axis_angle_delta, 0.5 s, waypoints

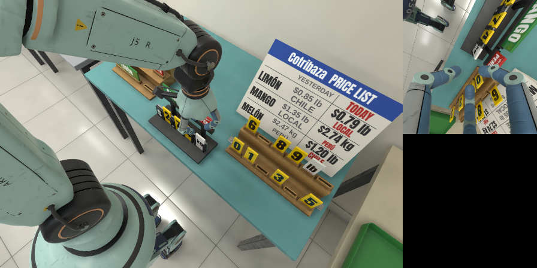R 305 -42 1066, 5 1 -100, 100 0 5, 34, tips 0 -25 147, 22 12 147, -22 12 147. Base. Camera 70 -254 1561, 38 32 -87, 67 -74 2

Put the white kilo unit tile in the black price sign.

position: -1.2 -0.6 3.9; rotation: -0.06 1.00 -0.01 3.3; gripper: 3.4; thumb: 0.0 0.0 0.0; index: 0.0 0.0 0.0; middle: 0.0 0.0 0.0
base: 0.0 0.0 0.0
